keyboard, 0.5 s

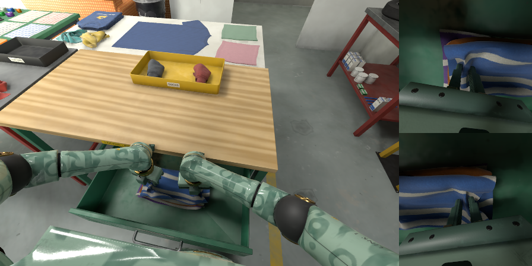R -18 683 242, 0 100 0, 100 0 -3, 17. L -195 686 279, 0 100 0, 94 0 -35, 17. Base. Head 10 52. Camera 1406, 0 79 62, 100 0 0

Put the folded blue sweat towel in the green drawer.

R> d5 f1 s1 z14 L> a5 r1 w1 z14
